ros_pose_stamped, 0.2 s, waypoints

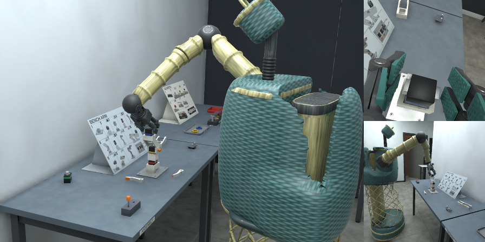R 698 -140 249, 20 -75 -63, -97 -25 -1, 60. Base. Camera -512 1289 764, 56 -79 -25, -81 -59 3
pose: {position: {x: 0.6981, y: -0.1403, z: 0.2493}, orientation: {x: 0.715, y: -0.553, z: 0.341, w: 0.260}}
gripper: {position: 0.0605}
base: {forward: 0.0000, left: 0.0000, turn_left: 0.000}

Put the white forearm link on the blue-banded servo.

pose: {position: {x: 0.7019, y: -0.1404, z: 0.2671}, orientation: {x: 0.714, y: -0.553, z: 0.341, w: 0.260}}
